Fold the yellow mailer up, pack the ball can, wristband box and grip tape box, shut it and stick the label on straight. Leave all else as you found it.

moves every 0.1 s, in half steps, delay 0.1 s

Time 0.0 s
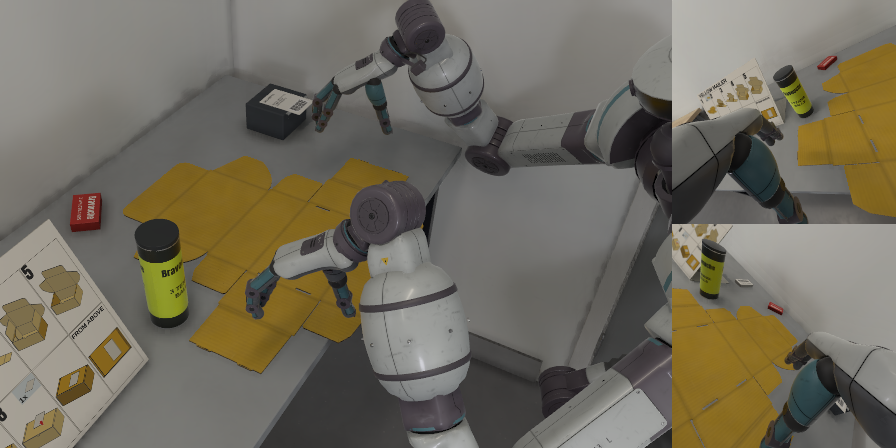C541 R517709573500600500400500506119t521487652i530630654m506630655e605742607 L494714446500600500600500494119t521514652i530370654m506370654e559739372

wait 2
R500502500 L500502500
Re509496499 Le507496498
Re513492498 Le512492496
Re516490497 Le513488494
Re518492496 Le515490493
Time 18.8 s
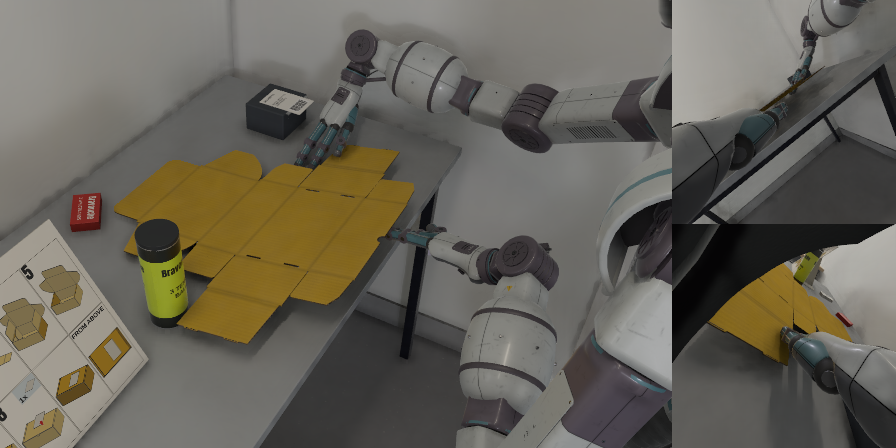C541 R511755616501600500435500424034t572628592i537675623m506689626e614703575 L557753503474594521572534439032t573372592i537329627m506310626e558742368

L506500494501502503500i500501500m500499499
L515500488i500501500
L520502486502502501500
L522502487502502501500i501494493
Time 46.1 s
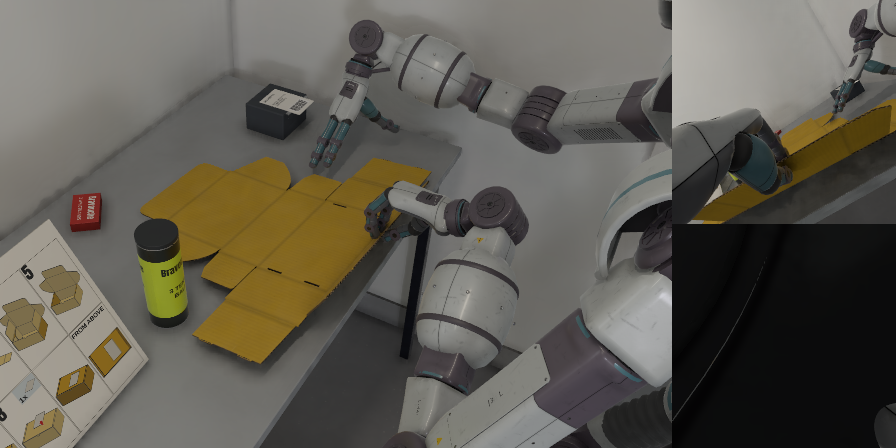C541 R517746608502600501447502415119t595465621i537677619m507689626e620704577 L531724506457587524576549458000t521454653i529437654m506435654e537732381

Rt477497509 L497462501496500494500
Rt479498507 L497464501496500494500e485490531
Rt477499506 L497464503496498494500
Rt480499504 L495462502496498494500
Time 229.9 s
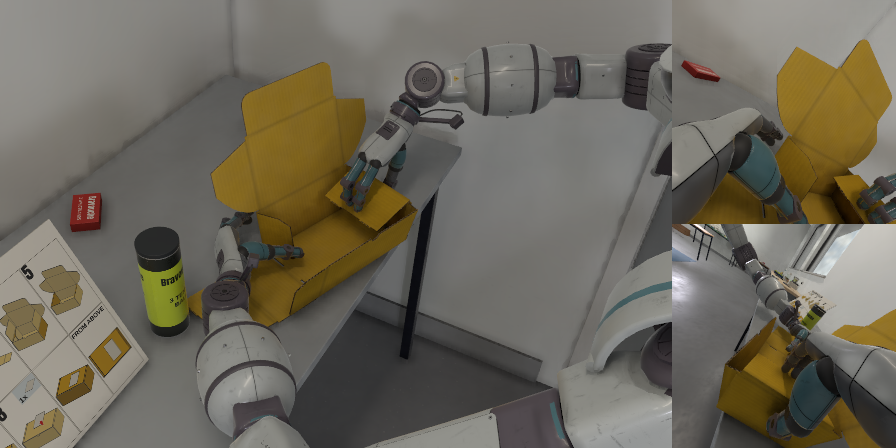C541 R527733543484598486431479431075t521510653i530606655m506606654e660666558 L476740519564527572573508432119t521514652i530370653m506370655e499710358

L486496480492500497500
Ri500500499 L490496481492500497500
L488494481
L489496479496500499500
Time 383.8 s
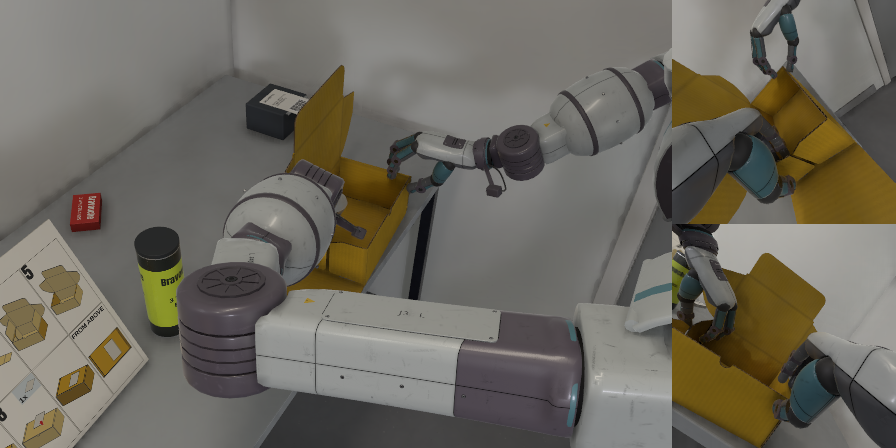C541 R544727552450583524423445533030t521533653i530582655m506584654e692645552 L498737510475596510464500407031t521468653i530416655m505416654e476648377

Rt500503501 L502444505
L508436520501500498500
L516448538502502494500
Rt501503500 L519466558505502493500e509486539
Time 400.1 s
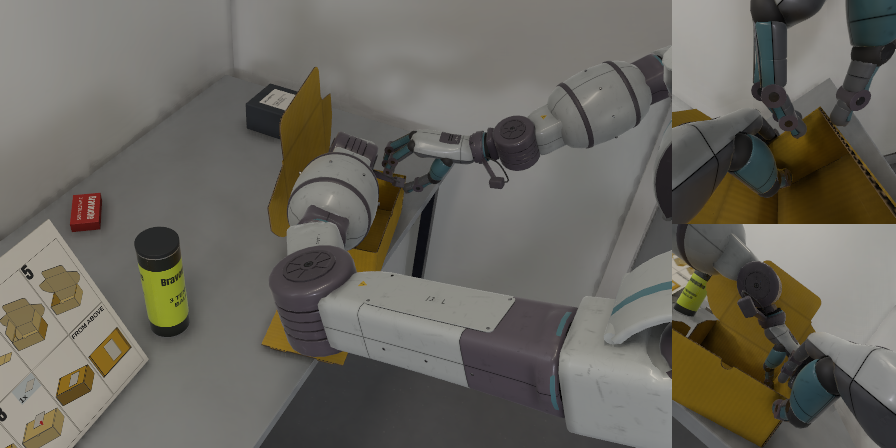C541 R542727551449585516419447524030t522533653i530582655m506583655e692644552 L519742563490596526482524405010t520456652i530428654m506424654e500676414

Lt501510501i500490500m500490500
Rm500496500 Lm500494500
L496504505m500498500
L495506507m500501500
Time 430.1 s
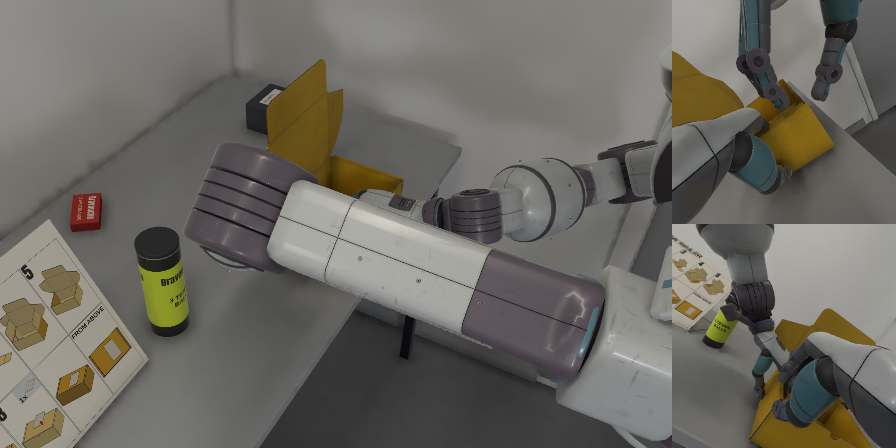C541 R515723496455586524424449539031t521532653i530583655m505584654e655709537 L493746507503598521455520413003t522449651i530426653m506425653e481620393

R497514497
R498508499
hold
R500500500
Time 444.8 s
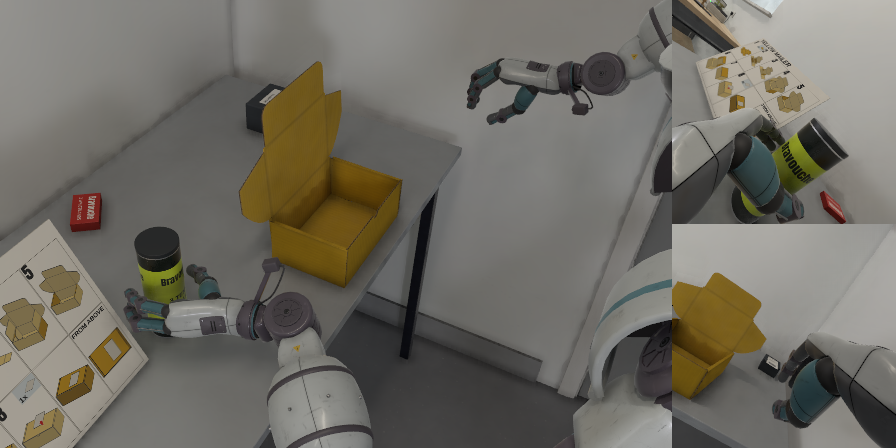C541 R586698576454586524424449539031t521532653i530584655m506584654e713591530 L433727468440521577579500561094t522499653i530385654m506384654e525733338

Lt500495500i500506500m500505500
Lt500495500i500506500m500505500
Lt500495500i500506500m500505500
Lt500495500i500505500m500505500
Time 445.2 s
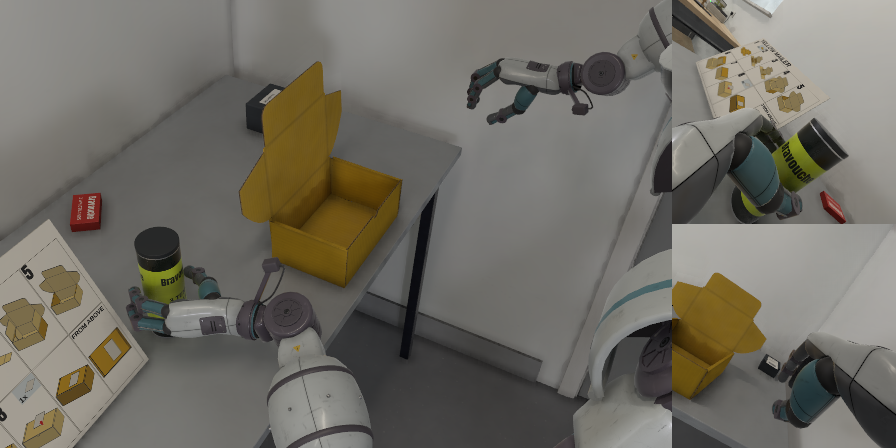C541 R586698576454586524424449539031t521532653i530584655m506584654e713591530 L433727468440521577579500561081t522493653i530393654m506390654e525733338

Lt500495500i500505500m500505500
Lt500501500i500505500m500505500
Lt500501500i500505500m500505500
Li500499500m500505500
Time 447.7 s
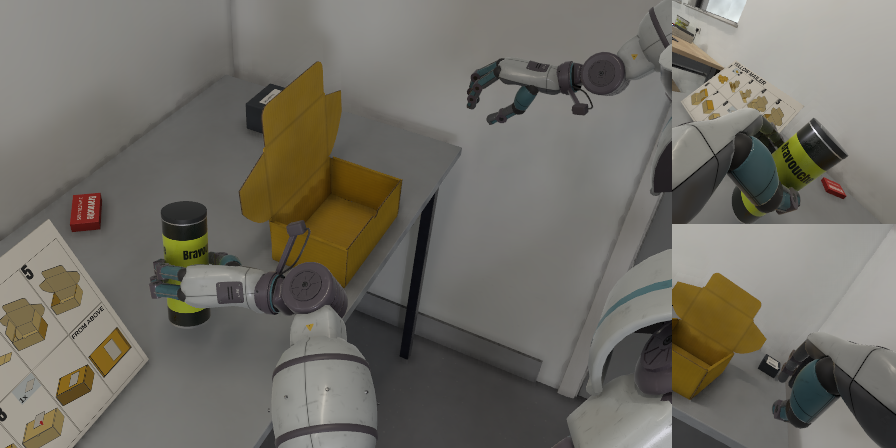C541 R586698576454586524424449539031t521532653i530584655m506584654e713591530 L447709464451544576587514548065t521488653i529402655m505402655e515724329

L548474503474514497500e470470494
L551476501473514499500
L550476503473516499500
L549482507472516496500
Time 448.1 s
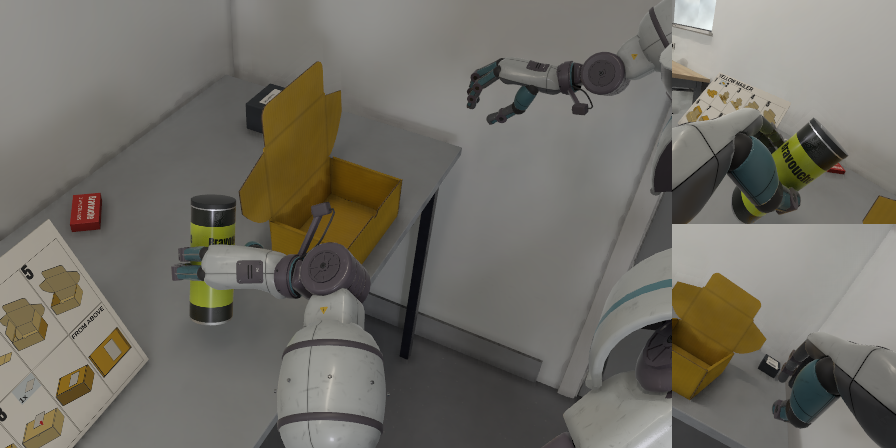C541 R586698576454586524424449539031t521532653i530584655m506584654e713590530 L458705464460559570591522535065t521488653i529402655m505402655e510718327

L543484509472516496500
L539486514471516498500e467470522
L536490517471514498500
L532490522471514498500
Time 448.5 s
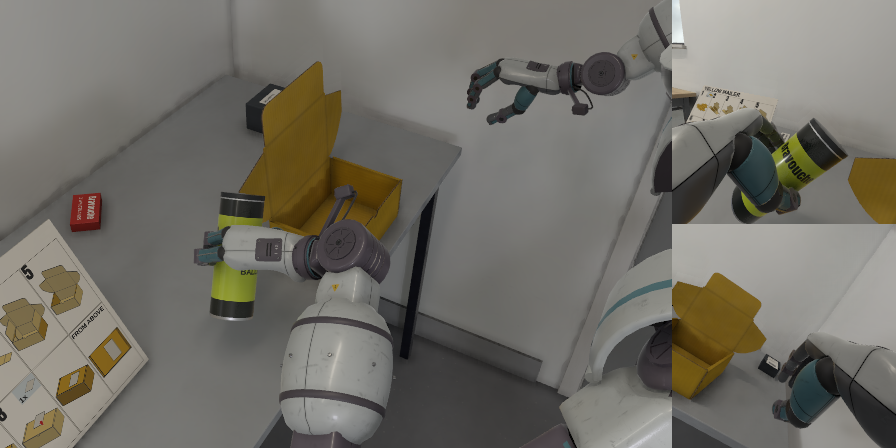C541 R586698576455586524424449539031t521532653i530584655m506584654e713591530 L467703466468573560595526519065t521488653i529402655m505402655e504713330

L534494529472516496500
L536496535472516496500e471472551
L541498540469516497500
L541496545469516497500
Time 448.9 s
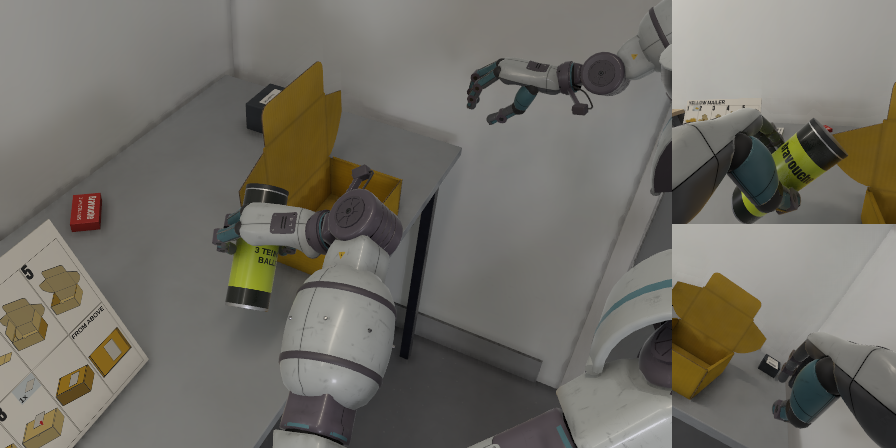C541 R586698576455586524424449539031t521532653i530584655m506584654e713590530 L475703472475585546596527503065t521488653i529402655m505402655e498708340

L542498549469516497500
L540496553469516497500e481470582
L542496556469516497500
L543494558469516497500
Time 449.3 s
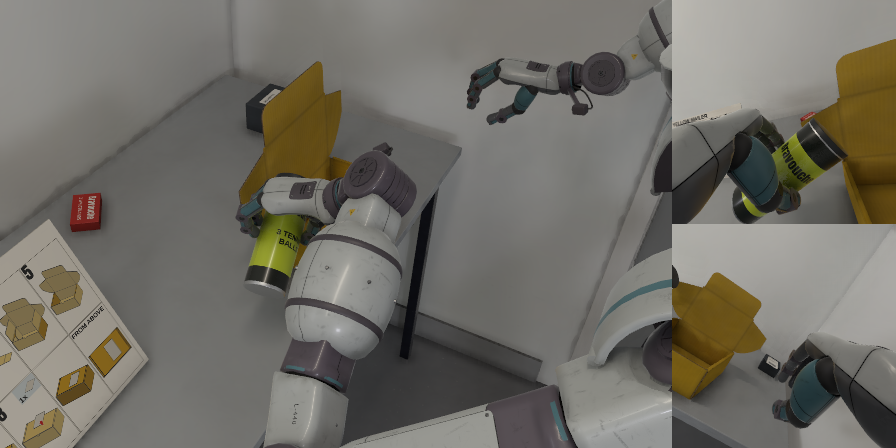C541 R586698576455586524424449539031t521532653i530584655m506584654e713590530 L484703482481594528596524486065t521488653i529402655m505402655e494703357

L543494558469516497500e492466591
L542494560471516498500
L539494563471516498500e493450589
L536498566472516496500e484426586
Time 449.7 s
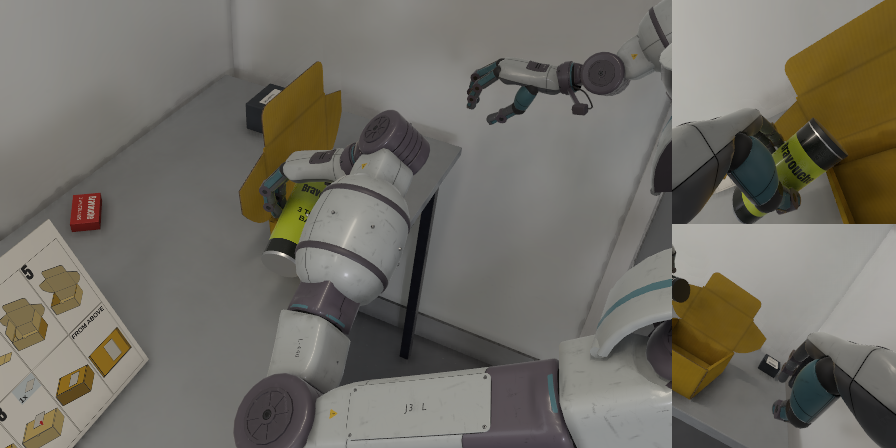C541 R586698576455586524423449539031t521532653i530584655m506584654e713590530 L494703494484598508594517470065t521488653i529402655m505402655e493696377

L530498564480512497500e480414573
L529502562487508500500e486418563
L529506562492506499500e493422561
L528510563494504500500e501430562
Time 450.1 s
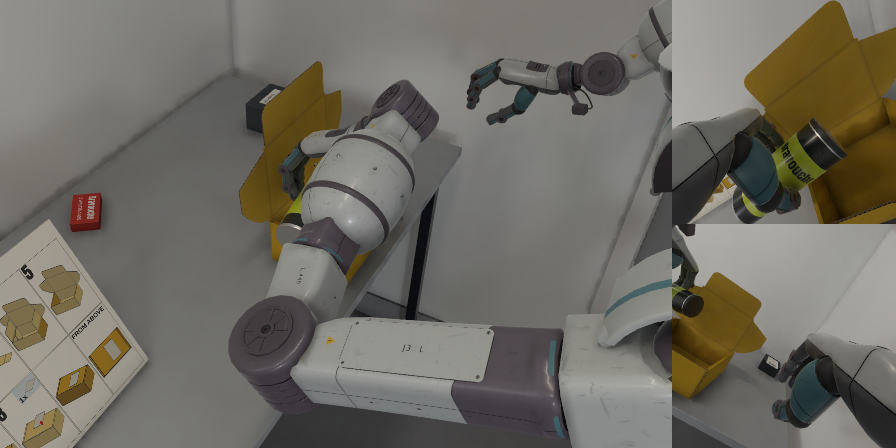C541 R586698576455586524423449539031t521532653i530584655m506584654e713590530 L500703507485599494591512460065t521488653i529402655m505402655e490680393

L527518565494504500500e515456563
L529520568494504500500
L527524572494504500500
L526528573494506500500e535478568
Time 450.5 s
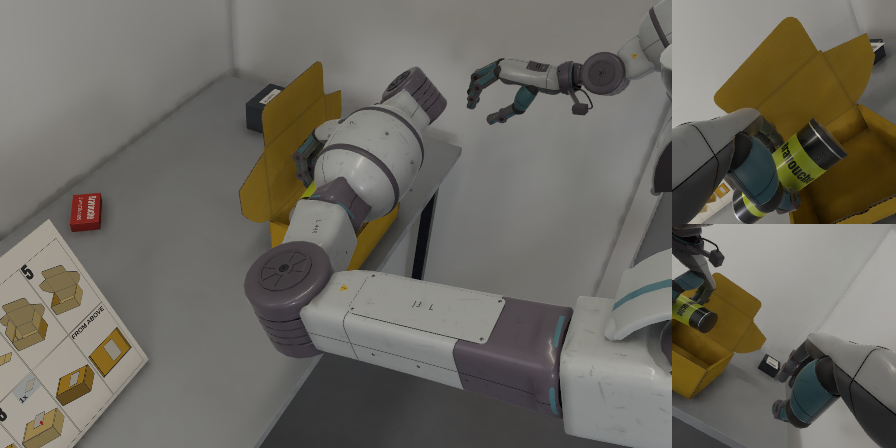C541 R586698576455586524423449539031t521532653i530584655m506584654e713590530 L506707521485598489590509457065t521488653i529402655m505402655e493669408

L524528575494506500500e530448569
L520522569494504500500e529438566
L514512543
hold
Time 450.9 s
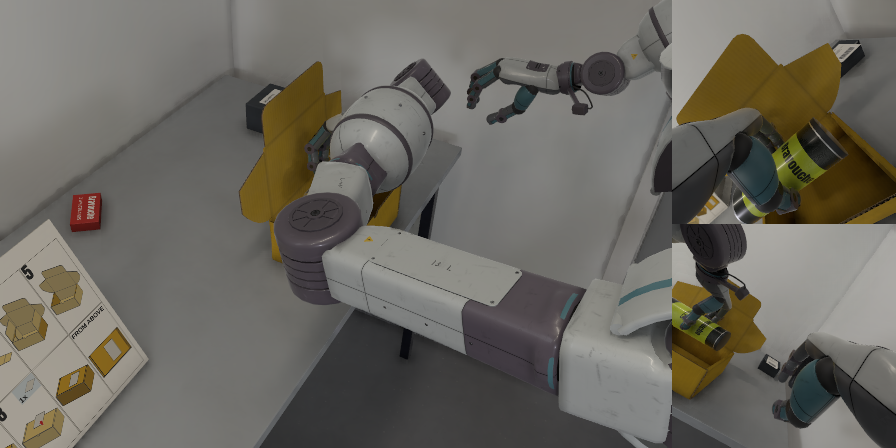C541 R586698576455586524423449539031t521532653i530584655m506584654e713590530 L511713536484597483589506454065t521488653i529402655m505402655e501661423

L498498499
hold
hold
hold
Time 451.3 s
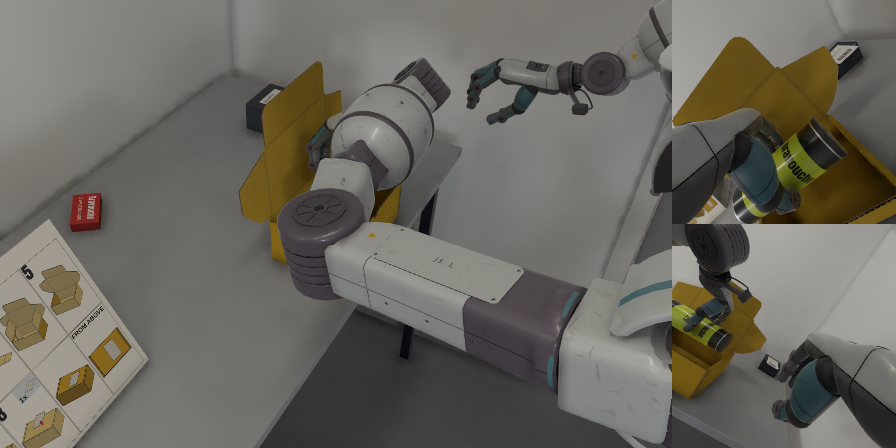C541 R586698576455586524423449539031t521532653i530584655m506584654e713590530 L511713536485597484588506454065t521488653i529402655m505402655e502660424

L502518501e499504497
L501536498
L499544496
L499542497
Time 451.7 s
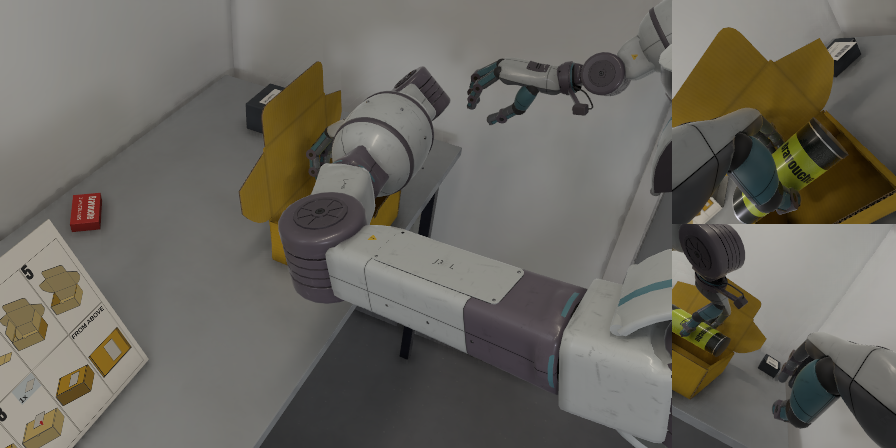C541 R586698576454586524424449539031t521532653i530584655m506584654e713591530 L511719536485597484588506454065t521488653i529402655m505402655e502662424

L501542498
L503544499e505516498
L502542501
L500540500t501467495m501511497
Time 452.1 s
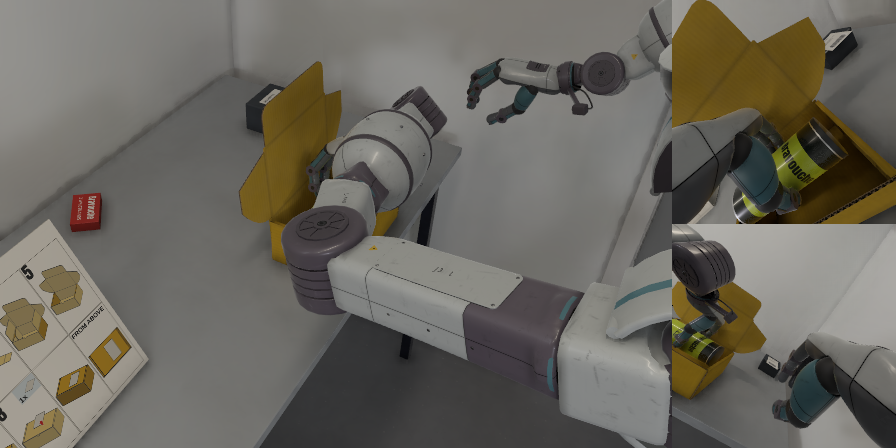C541 R586698576454586524424449539031t521532653i530584655m506584654e713590530 L511728536484597484588507454065t521488653i529402655m505402655e503667424

L500544500
L498538499
L500522500
L500508500
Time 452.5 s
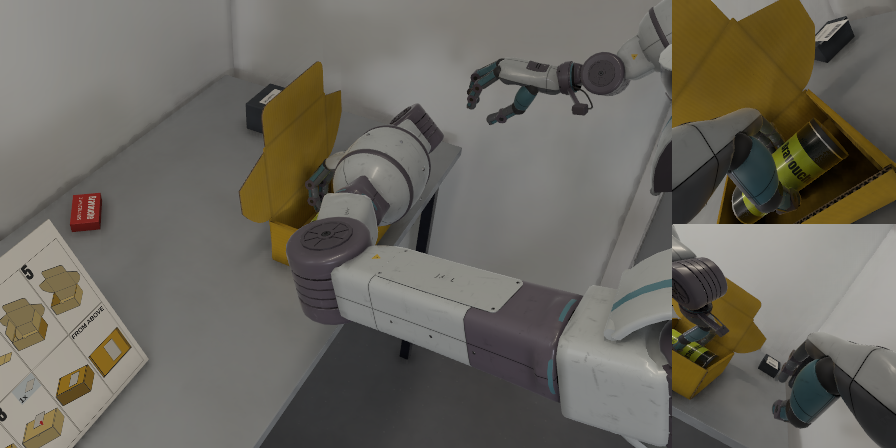C541 R586698576455586524424449539031t521532653i530584655m506584654e713590530 L511737536485597484589506454065t521488653i529402655m506402655e505671423

hold
hold
hold
L500502500
L501506498
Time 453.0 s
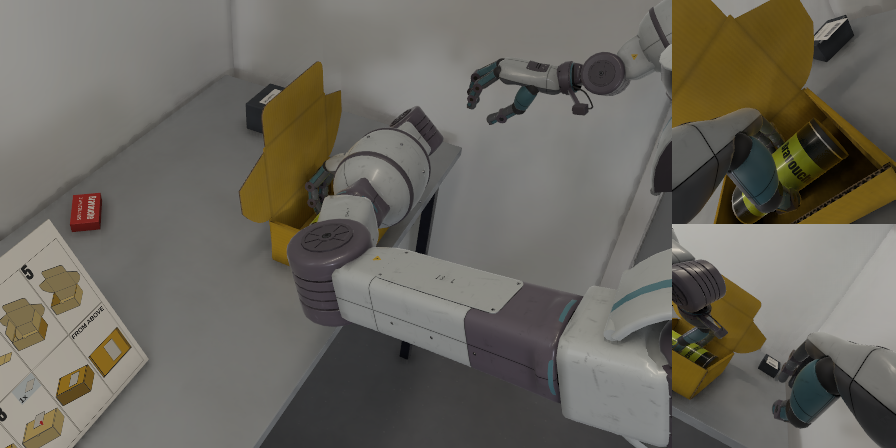C541 R586698576454586524424449539031t521532653i530584655m506584654e713590530 L511737536484597484588507454065t521488653i529402655m506402655e505672423

L501510498
L500508500
L500508500
L500508500e500498500
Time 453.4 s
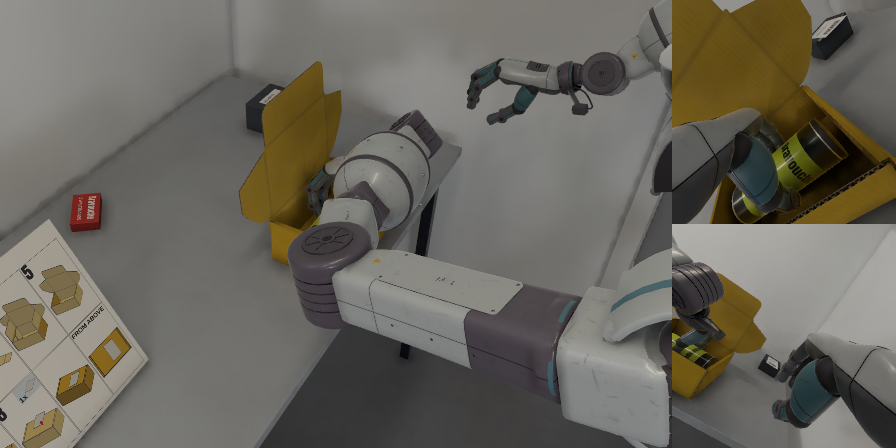C541 R586698576454586524424449539031t521532653i530584655m506584654e713591530 L511739536485598484588506454065t521488653i529402655m506402655e505673423

L501510498
L501508498
L500510500
L500508500e506520496
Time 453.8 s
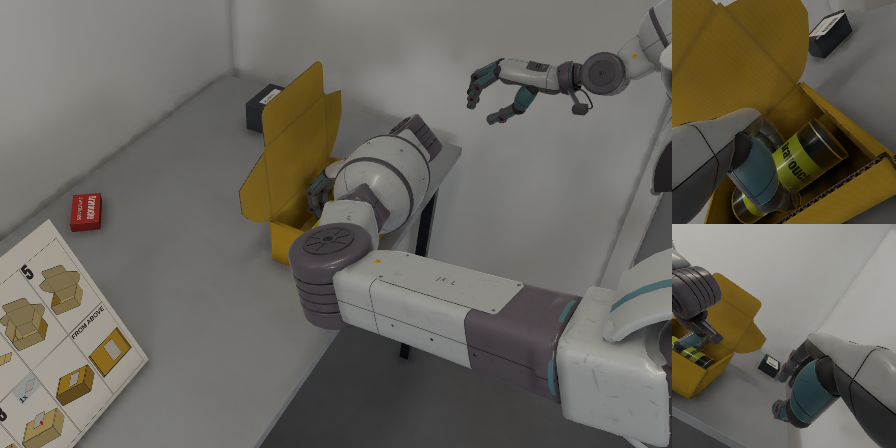C541 R586698576454586524424449539031t521532653i530584655m506584654e713590530 L511742535484597484588507454065t521488653i529402655m506402655e506674423

L500498500e500500500
hold
hold
hold
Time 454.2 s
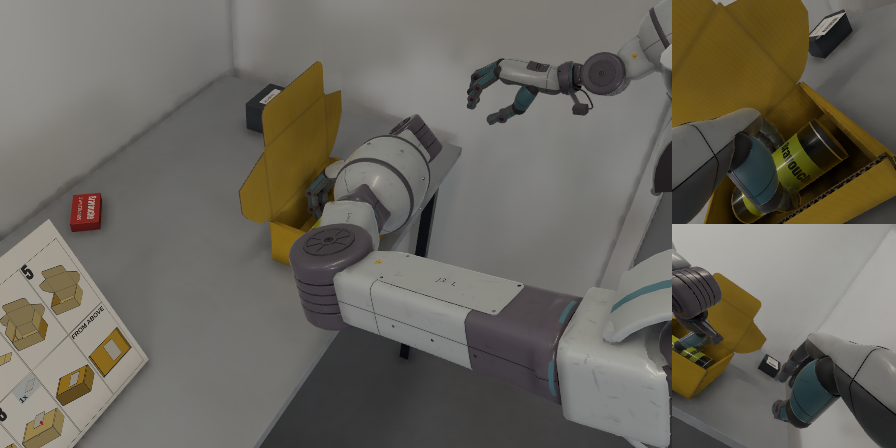C541 R586698576454586524424449539031t521532653i530584655m506584654e713590530 L511741536484597484588507454065t520487653i529402655m506402654e506674423

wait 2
L500500500t502477497i500514498m500508498
Lt500493500i500504500m500502500
Lt500501500i500499500m500499500
hold
Li500499500m500499500
Lt500501500m500499500
Lt500503500i500497500m500497500
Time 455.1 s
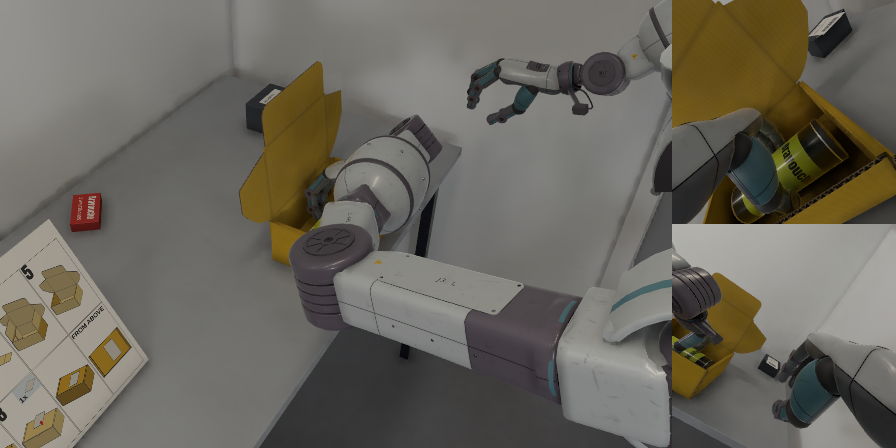C541 R586698576454586524424449539031t521532653i530584655m506584654e713590530 L511742536484597484588507454070t520490653i530400655m506400655e506674423

Li500497500m500496500
Lm500498500
hold
hold
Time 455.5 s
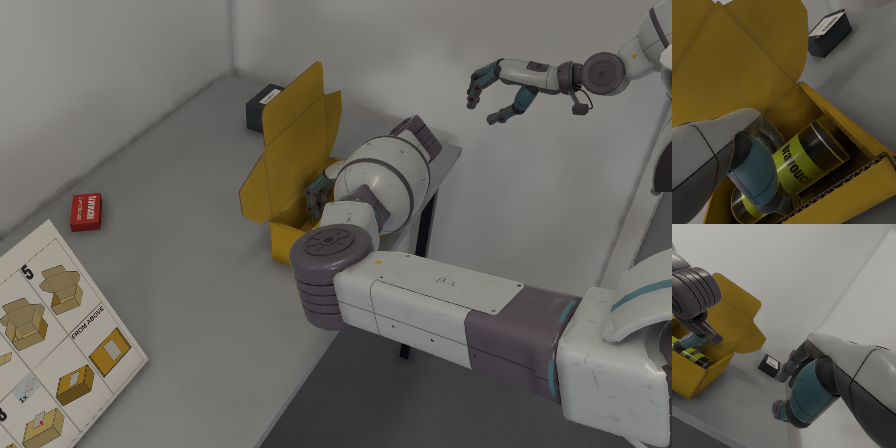C541 R586698576454586524424449539031t521532653i530584655m506584654e713591530 L511742536484597484588507454075t520493653i530397655m506397655e506674423

hold
L500498500501500503500
L497490501504502508500e500514494
L495482502508502513500e502522490
L495480502509500516500t500499500
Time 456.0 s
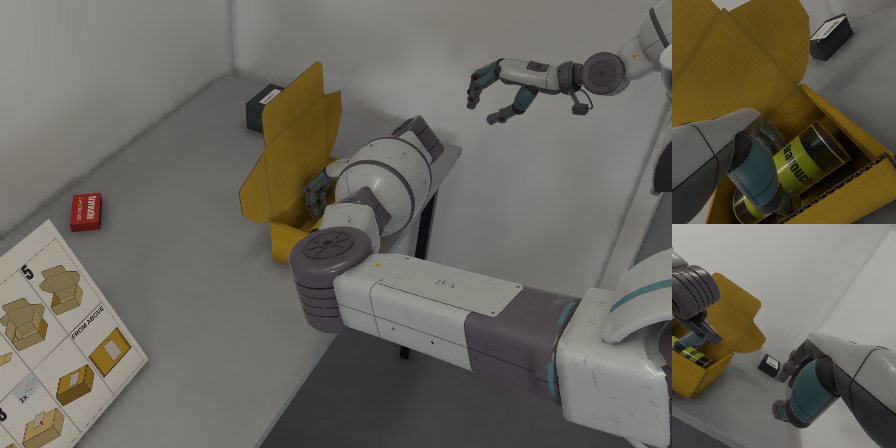C541 R586698576454586524424449539031t521532653i530584655m506584654e713591530 L510740536481597486588511453076t520493653i530397655m506397655e506675423

L493480502510500519500t500498500i500499500m500498500
L495482502508500518500t501497500e499504496
L495482502509500516500t501497500e504514495
L492482504508500518500t501497500e506520496
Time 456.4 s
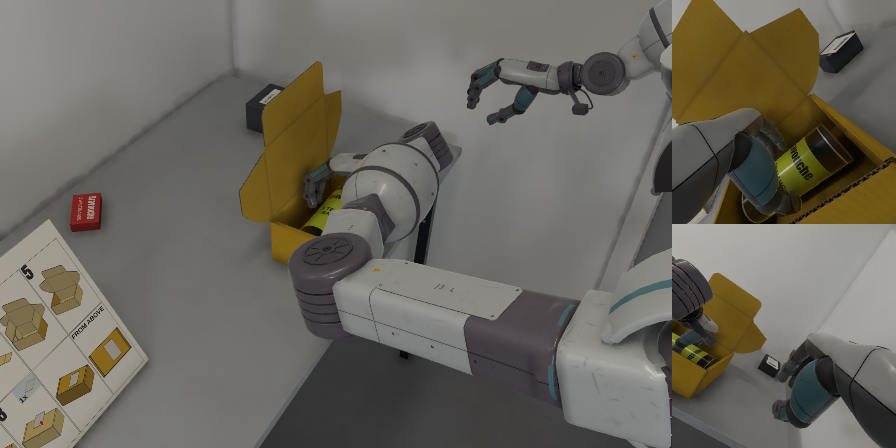C541 R586698576454586524424449539031t521532653i530584655m506584654e713591530 L509736537469595493586525455075t521491653i530396655m506396654e506676421

L490482505510500519500
L494484504508500518500e503510499
L494478504507500515500e503508499
L497478503506500513500e503510497
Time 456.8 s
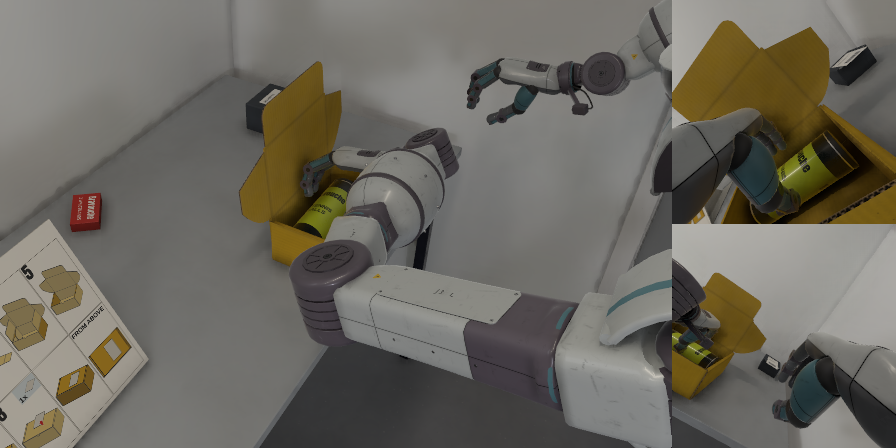C541 R586698576454586524424449539031t521532653i530584655m506584654e713591530 L506731538457590499581539457073t521489653i530396655m506395654e506679421

L497474501505500510500
L503470499
L507468498
L508462496
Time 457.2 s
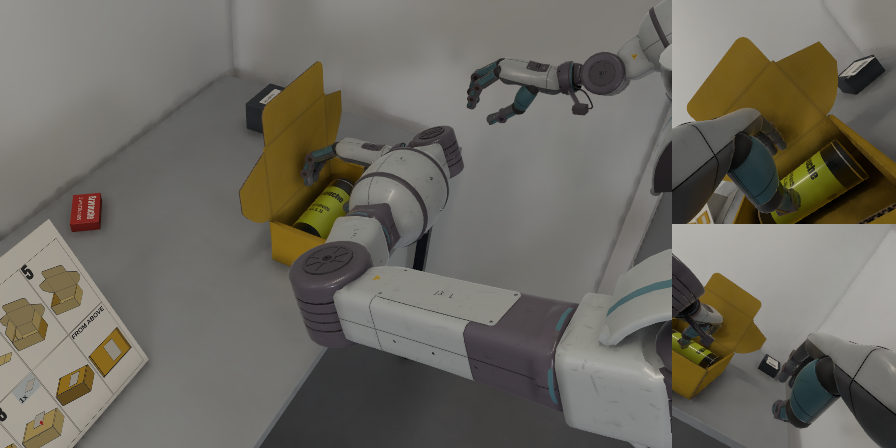C541 R586698576454586524424449539031t521532653i530584655m506584654e713591530 L506725538452588502579544458073t521489653i530396655m506395654e506680420

L510458495498500499500
L511454493498500495500
L512452491496500492500e488466504
L513446492496500492500
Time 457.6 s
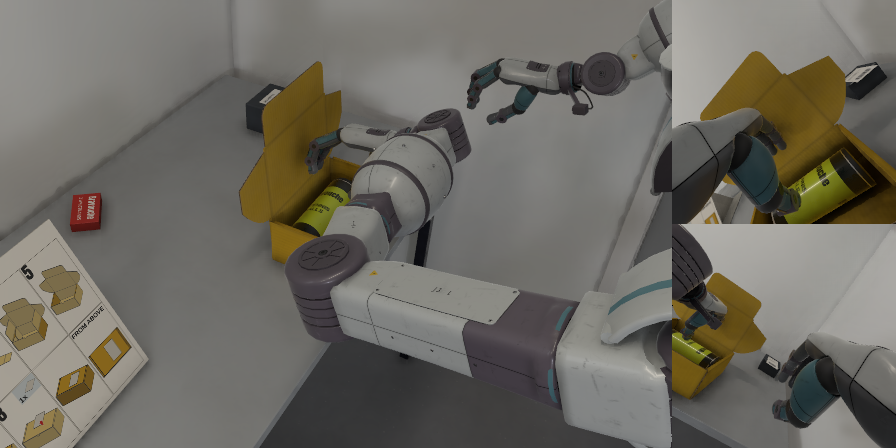C541 R586698576454586524424449539031t521532653i530584655m506584654e713591530 L508716537454589501580542457073t521489653i530396655m506395654e505677420

L515446495496500494500
L512468496496500494500
hold
hold
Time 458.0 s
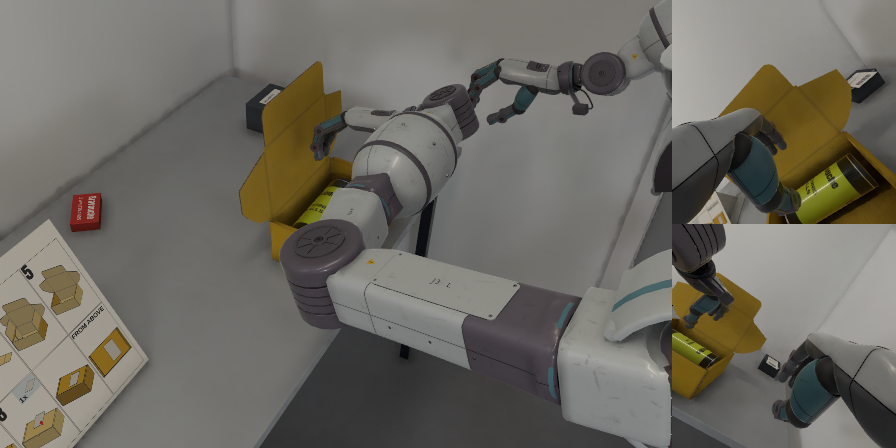C541 R586698576454586524424449539031t521532653i530584655m506584654e713591530 L511707536458591499582537456073t521489653i530396655m506395654e503671421

hold
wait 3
L499500497 B501500499
L499500496500498500500 B502500498
L500500494 B503501497
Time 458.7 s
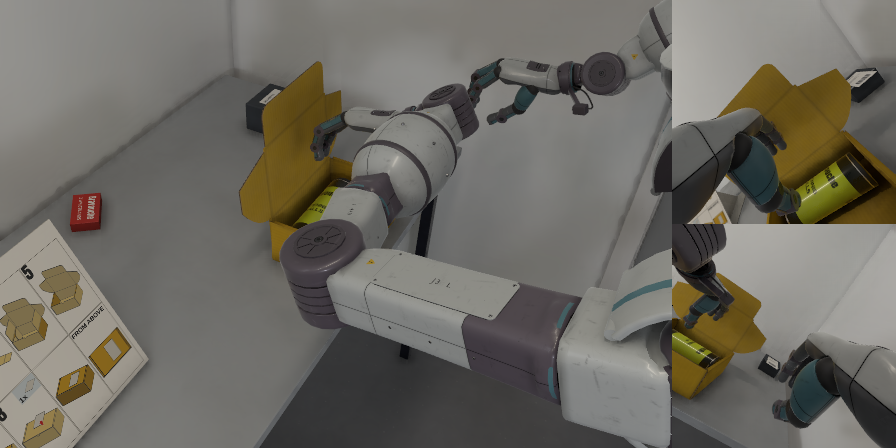C541 R586698576454586524424449539031t521532653i530584655m506584654e713590530 L511708536458591499582537456073t521489653i530396655m506395654e503671421

L500500494e496494499 B504501497
L499500491500498500500 B504501496
L498500489 B505501495
L501502485500498500500 B506501494
